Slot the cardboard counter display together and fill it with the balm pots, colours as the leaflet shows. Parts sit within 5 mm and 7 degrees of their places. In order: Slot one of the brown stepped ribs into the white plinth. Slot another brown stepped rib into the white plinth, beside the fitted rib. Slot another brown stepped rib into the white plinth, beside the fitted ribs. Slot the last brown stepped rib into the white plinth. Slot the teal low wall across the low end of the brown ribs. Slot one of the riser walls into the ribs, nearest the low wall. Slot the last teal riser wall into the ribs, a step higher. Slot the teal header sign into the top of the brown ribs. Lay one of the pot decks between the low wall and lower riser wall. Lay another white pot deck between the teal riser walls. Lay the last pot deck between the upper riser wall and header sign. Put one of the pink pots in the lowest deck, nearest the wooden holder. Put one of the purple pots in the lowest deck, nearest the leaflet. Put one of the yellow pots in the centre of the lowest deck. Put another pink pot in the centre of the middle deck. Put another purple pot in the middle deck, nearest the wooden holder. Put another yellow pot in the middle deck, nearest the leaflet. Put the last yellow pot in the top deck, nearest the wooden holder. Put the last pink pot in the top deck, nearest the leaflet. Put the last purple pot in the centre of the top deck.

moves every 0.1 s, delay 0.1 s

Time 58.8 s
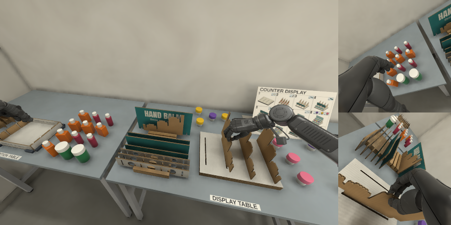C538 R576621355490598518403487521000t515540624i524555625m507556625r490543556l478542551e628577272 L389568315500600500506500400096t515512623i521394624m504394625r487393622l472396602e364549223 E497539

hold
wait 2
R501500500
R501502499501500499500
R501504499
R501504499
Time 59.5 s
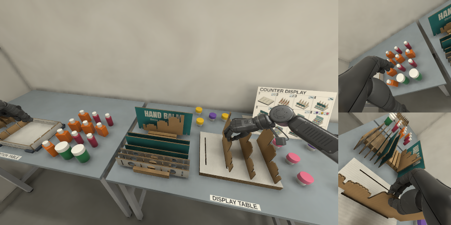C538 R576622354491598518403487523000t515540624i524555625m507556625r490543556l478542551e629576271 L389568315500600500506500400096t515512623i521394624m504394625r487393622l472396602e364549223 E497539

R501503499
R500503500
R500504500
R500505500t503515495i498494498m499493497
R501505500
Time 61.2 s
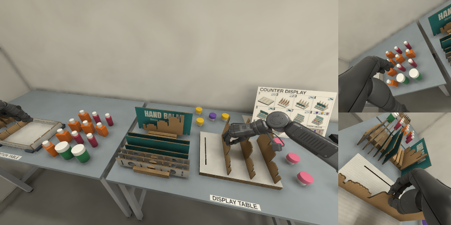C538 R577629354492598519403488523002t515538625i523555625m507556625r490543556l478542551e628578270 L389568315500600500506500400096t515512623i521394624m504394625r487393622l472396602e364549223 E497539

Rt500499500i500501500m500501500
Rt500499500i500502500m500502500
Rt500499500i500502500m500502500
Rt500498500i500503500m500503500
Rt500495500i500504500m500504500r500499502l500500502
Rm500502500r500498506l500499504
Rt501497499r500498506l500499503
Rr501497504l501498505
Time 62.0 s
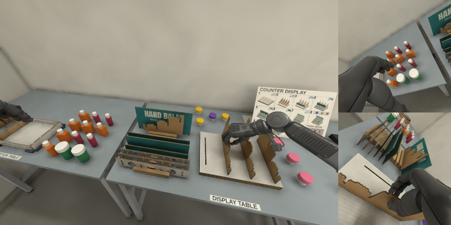C538 R577629354492598519403488523012t514534625i523560625m507561625r490541558l478541553e628578270 L389568315500600500506500400096t515512623i521394624m504394625r487393622l472396602e364549223 E497539

R500498500r500500504
R500493500
R501487500r500501503l500500502e503492499
R501481500
R498477502500503500500
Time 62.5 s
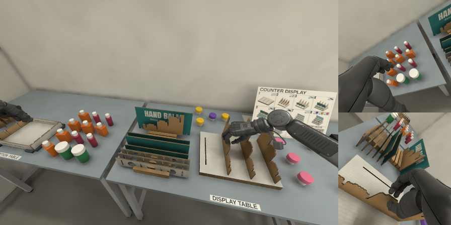C538 R577625354492598519403488523013t515533624i523561625m507560625r490540565l478539559e629577270 L389567315500600500506500400096t515512623i521394624m504394625r487393622l472396602e364549223 E497539

R492471508500510501500
R484465516501516501500l501500500
R475460524501519502500
R467457530501520502500
R461456533501521502500
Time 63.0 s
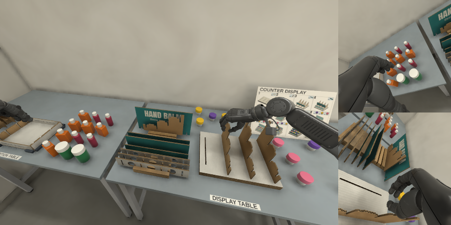C538 R569609362494598521411486544013t515533624i523561625m507560625r490540566l479539559e628573273 L389567315500600500506500400096t515512623i521394624m504394625r487393622l472396602e364549223 E497539

R456457534502521502500
R453462533502522503500
R449466532503522503500
R446473531504523503500
R442480529504524503500e453496542
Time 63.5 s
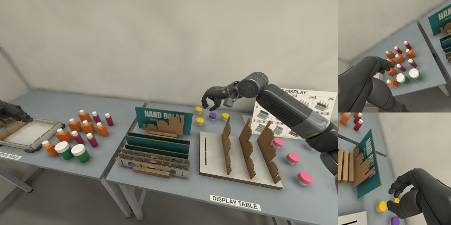C538 R546589378499597525434481572013t515533624i523561625m507560625r490540566l479539559e615571293 L389567315500600500506500400096t515512623i521394624m504394625r487393622l472396602e364549223 E497539

R438490525505526504500e446498540
R436499522506526504500e440502536
R436511517506526503500
R437521513507527503500
R441533507508526503500
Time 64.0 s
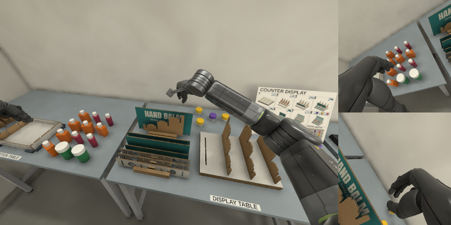C538 R515588390506595532472471591013t515533624i523561625m507560625r490540566l479539559e588572312 L389568315500600500506500400096t515512623i521394624m504394625r487393622l472396602e364549222 E497539

R447541502508525502500
R458545498507522501500e439520501
R468544495507519501500
R481539495506516500500
R490530496505512500500
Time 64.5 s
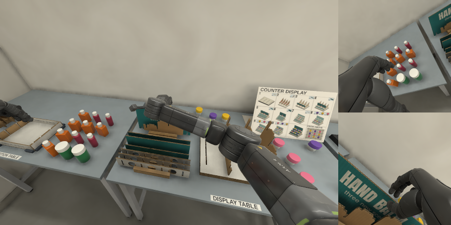C538 R493608392517590540510458590013t515533624i523561625m507560625r490540566l479539559e557581315 L389568315500600500506500400096t515512623i521394624m504394625r487393622l472396602e365549223 E497539

R496516498503507500500
hold
hold
hold
hold
hold
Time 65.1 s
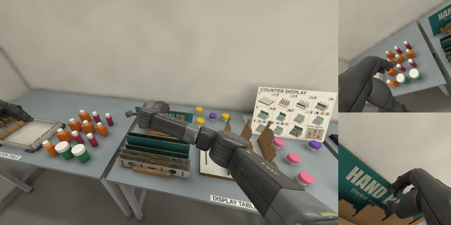C538 R491614391520589541517455588013t515533624i523561625m507560625r490540566l479539559e548585313 L389568315500600500506500400096t515512623i521394624m504394625r487393622l472396602e365549223 E497539

R502500498
hold
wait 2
R502506500
R502514501
R502519501
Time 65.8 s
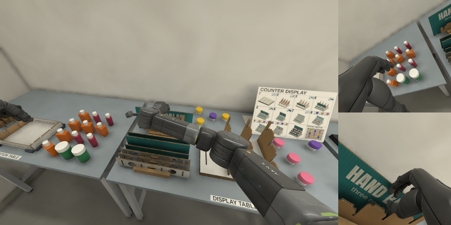C538 R491615391520589541517455588013t515533624i523561625m507560625r490540566l479539559e549586313 L389568315500600500506500400096t515512623i521394624m504394625r487393622l472396602e365549223 E497539

R501519501
R501518501
R501518500
R501515499
R501511499e498501499
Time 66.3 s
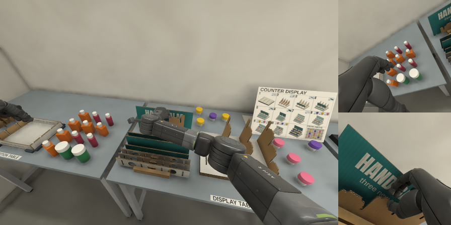C538 R491625392520589541517456588013t515533624i523561625m507560625r490540566l479539559e547590311 L389568315500600500506500400096t515512623i521394624m504394625r487393622l472396602e365549223 E497539

R501506499
hold
hold
Rt500502500i500498500m500497500
Rt500504500i500496500m500495500
Ri500496500m500495500
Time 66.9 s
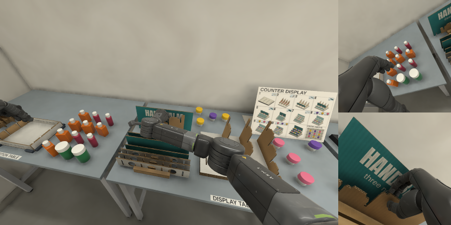C538 R491628392520589541517455588012t515533624i523560625m507560625r490540566l479539559e547590311 L389568315500600500506500400096t515512623i521394624m504394625r487393622l472396602e365549223 E497539

Rt500504500i500495500m500495500
Rt500499500i500495500m500499500
Ri500495500
Rt500502500i500499500m499497499
Rt501510498i499498499m499495498r500500499l500500499
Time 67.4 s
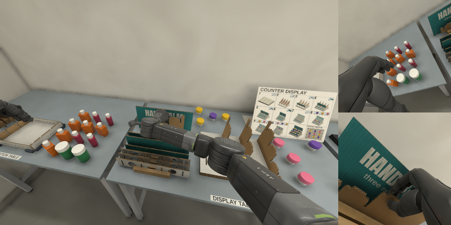C538 R491628392520589541517455588005t515535624i524554626m507556626r490540566l479539559e547590311 L389568315500600500506500400096t515512623i521394624m504394625r487393622l472396602e365549223 E497539

Rt501515496i499496498m499493497r500500497l500500497
Rt501515494i499494497m500492496
Rt501515495i499493497m500491496r500500497l501500497
R501493499r500500497
R501487499l501501498
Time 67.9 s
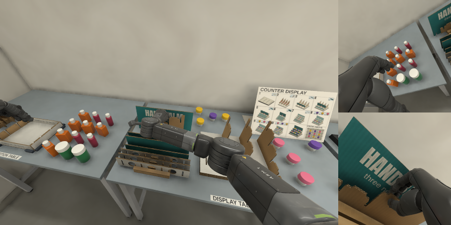C538 R491628392520589541517456588001t515538624i524554625m507554626r490540563l479539556e547590311 L389568315500600500506500400096t515512623i521394624m504394625r487393622l472396602e365549223 E497539

R501478500r500500497l500500498
R502472500499500500500
R501469501495500501500r500501497l500500498
R501471501490500502500
R501472501486500503500
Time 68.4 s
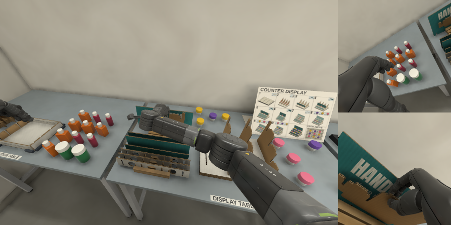C538 R491618392520590539517458589001t515537624i524553625m507553625r491540559l479540553e548586313 L389568315500600500506500400096t515512623i521394624m504394625r487393622l472396602e365549223 E497539

R501471501485500503500t501515495r499501499l500501499e495470509
R501461501490500502500e497464510
R501450500496500501500e497464509
R502446499r500501499l500501499
R502448498e498468505
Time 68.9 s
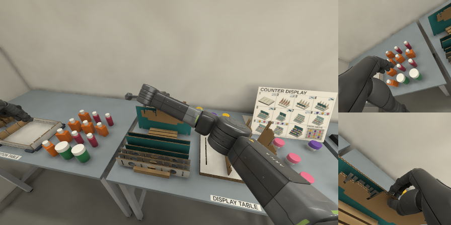C538 R491601392516596521518476595000t516537625i524553625m507553625r490542557l478541552e547572317 L389568315500600500506500400096t515512623i521394624m504394625r487393622l472396602e365549223 E497539

R501456499e497467504
R502464499
R501478499
R501491499
hold
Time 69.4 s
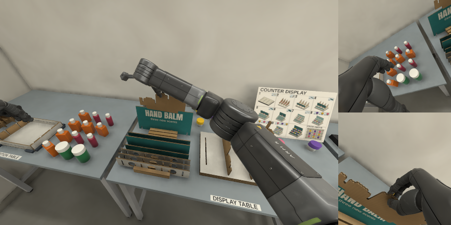C538 R491581392516596521518476595000t516537625i524553625m507553625r490542556l478542551e546559319 L389568315500600500506500400096t515512623i521394624m504394625r487393622l472396602e365549223 E497539

hold
hold
R503495499499496500500
R505490500498492500500
R511483502498488500500
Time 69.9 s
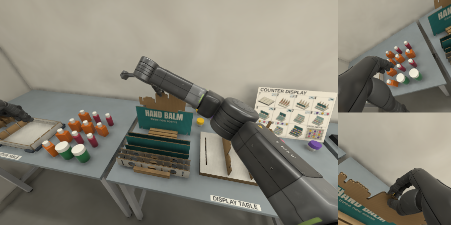C538 R492580392516597521515477596000t516537625i524553625m507553625r490542556l478542551e547559319 L389568315500600500506500400096t515512623i521394624m504394625r487393622l472396602e365549223 E497539

R517478502498484500500
R526474502497480499500
R531474500497478499500
R536478498497477499500
R538484494498476499500
